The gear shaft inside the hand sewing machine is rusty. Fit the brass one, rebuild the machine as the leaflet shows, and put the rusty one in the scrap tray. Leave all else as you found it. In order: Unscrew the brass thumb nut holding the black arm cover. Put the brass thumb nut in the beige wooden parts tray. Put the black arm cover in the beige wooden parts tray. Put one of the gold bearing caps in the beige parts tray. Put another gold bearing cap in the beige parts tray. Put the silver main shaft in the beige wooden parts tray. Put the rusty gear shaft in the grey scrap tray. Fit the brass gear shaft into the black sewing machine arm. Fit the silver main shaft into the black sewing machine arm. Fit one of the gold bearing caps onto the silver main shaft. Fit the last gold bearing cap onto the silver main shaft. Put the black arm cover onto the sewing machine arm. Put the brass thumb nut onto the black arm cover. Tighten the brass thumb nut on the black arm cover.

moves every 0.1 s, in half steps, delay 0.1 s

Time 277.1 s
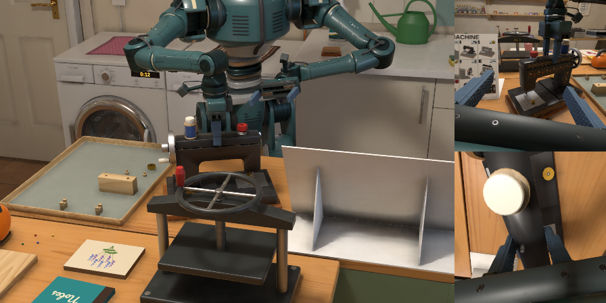C524 R485672651497600502490498599044e432626704 L523662698463507407410523538110e618645760

R500502500
R500504500
R500504500
R500504500
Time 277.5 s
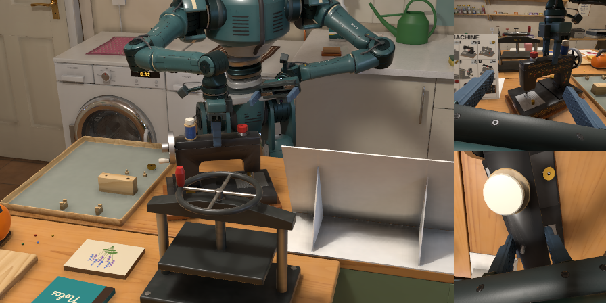C524 R485672651497600502490498599044e432626704 L523662698463507407410523538110e618645760

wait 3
R500500500
R500498500
hold
hold
R500500500500500500518
hold
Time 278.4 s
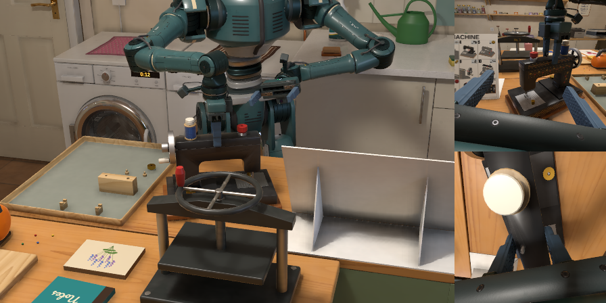C524 R485672651497600502490498599044e432626704 L523662698463507407410523538110e618645760

hold
hold
hold
hold
R498488500
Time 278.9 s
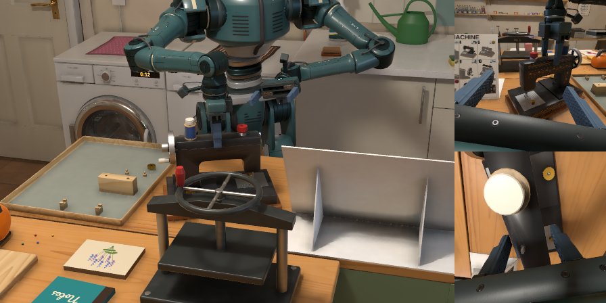C524 R485672651497600502490498599062e432626704 L523662698463507407410523538110e618645760

R496474497
R498452498
R502438502500500500503
R504440519500496500500
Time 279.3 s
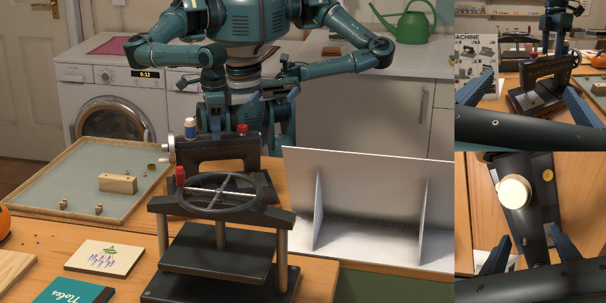C524 R485665651498600502490498599063e432624704 L523662698463507407410523538110e618645760

R501454538500492500492
R498476560500486500500
R496494578500482500493
R487506585502480500500
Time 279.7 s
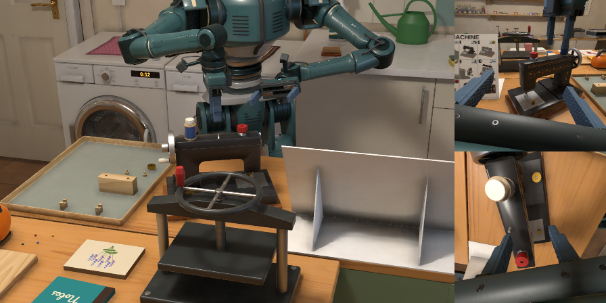C524 R485657661497600501482499598054e428620705 L523662698463507407410523538110e618645760

R475512581502478500500
R455522565502476500500
R437532548502472500497
R430538541502470500500
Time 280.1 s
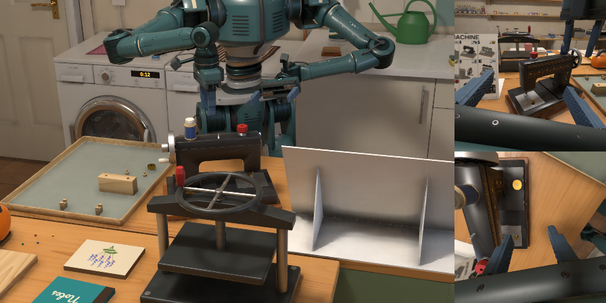C524 R478660676497600500466498594051e416622712 L523662698463507407410523538110e618645760

R428538541500470500500
R430534541500470500500
R432532543502472500496
R430536543502472500500
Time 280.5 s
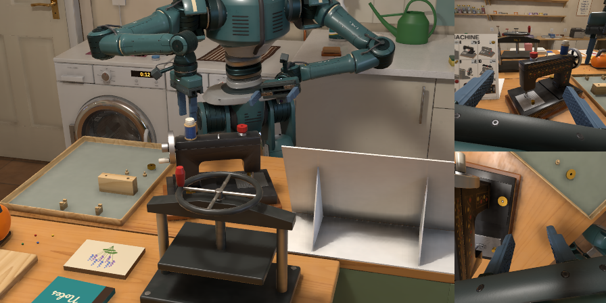C524 R463668685497600500446499584048e402622725 L523662698463507407410523538110e618645760

R428540541500470500500
R435542536500470500500
R443544531500470500496
R454552524500468500500
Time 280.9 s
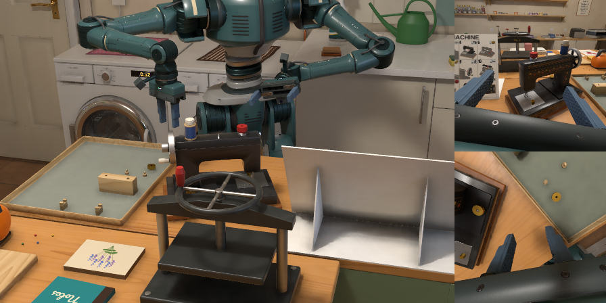C524 R449676693497600499429499570044e391618740 L523662698463507407410523538110e618645760

R463560523502466500500
R467562524502466500500
R464560525500468500497
R462558525498468500500
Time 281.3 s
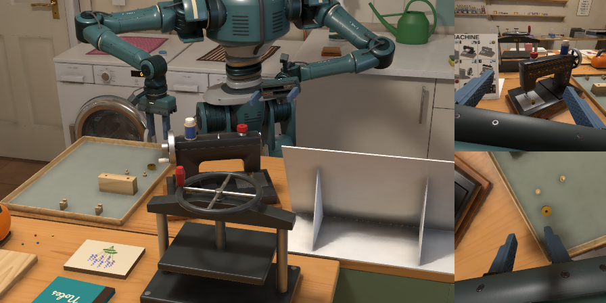C524 R442687698497600499415498553043e388615747 L523662698463507407410523538110e618645760

R465558524500468500500
R472556516500476500500
R483554510500484500500
R491548505
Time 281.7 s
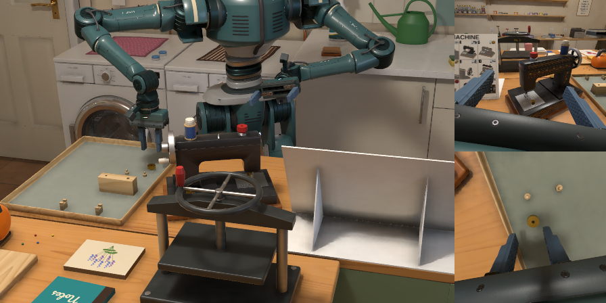C524 R434702703498600498405498532040e386613751 L523662698463507407410523538110e618645760

R500544502
R500534498
R502522498
R500510498
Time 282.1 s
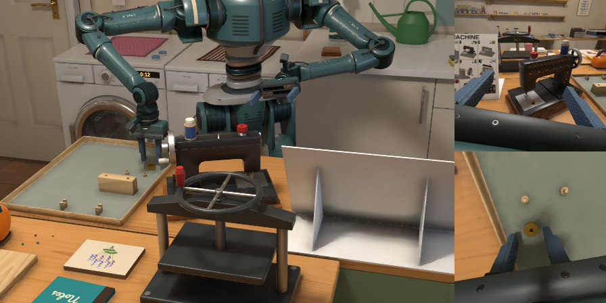C524 R434710703498600499405498530040e387616748 L523662698463507407410523538110e618645760

R500504500
hold
hold
R500504500500498500503
R498508500500498500497
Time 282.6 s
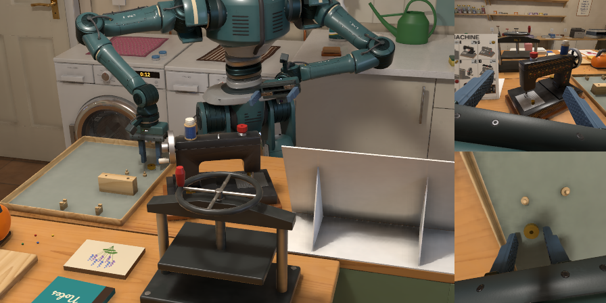C524 R434711703498600498405498530040e388617748 L523662698463507407410523538110e618645760

R498512502
R497516504
R496516501
R496514499
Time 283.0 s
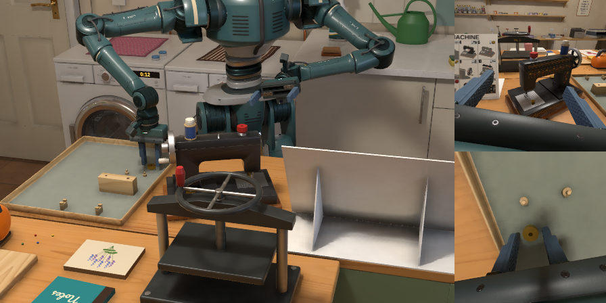C524 R433714704498600498404498529037e388617747 L523662698463507407410523538110e618645760

R498510500
R500506500
hold
hold
